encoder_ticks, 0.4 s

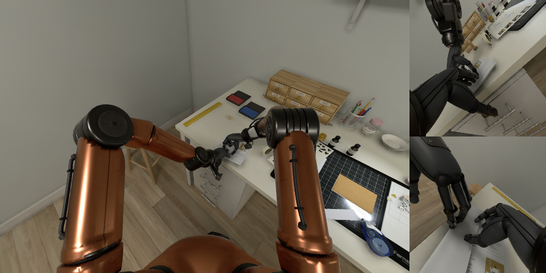R joints -7 61 -31 81 -113 -53 80, 559 -129 20, -21 22 -95, 67 74 2, 20, tips 13 16 105, 13 62 105, 5 36 62, -8 34 55. L joints 1 58 22 113 12 -24 -54, 482 -93 27, 10 -19 -98, -72 66 -20, 75, tips 13 4 104, 18 -83 106, 4 -83 105, -11 -84 102. Torso joints 32. Camera 59 -2 670, 67 -1 -74, -2 -100 0
1968,2738,1697,2967,763,1448,2963,20,13,16,105,13,62,105,5,36,62,-8,34,55,2059,2712,2297,3329,2179,1777,1433,75,13,4,104,18,-83,106,4,-83,105,-11,-84,102,32

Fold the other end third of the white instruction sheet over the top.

1969,2739,1697,2967,763,1448,2963,20,13,16,105,13,62,105,5,36,61,-8,34,55,2069,2738,2297,3320,2161,1764,1433,74,13,4,104,18,-83,106,4,-82,105,-11,-83,102,32
